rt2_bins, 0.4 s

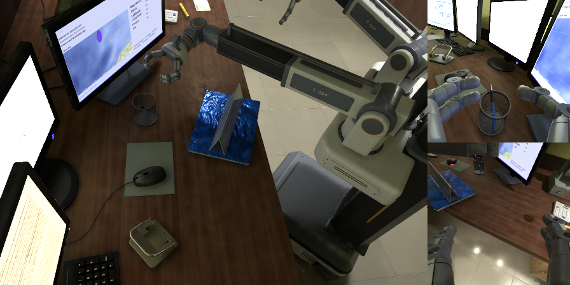R 602 -146 235, 39 75 -54, 92 -33 20, 126, tips 0 -75 146, 12 74 147, -12 74 147. L 707 438 194, 0 97 -23, 99 3 13, 49, tips 0 34 131, 12 -33 132, -12 -33 132. Camera 110 1001 919, 30 -52 -80, -79 -60 10

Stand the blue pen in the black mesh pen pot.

1 128 128 128 128 128 128 0 128 128 128 128 128 128 128 128 128 128 128 128 128 128 128 155 128 128 128 128 128 128 128 128 128
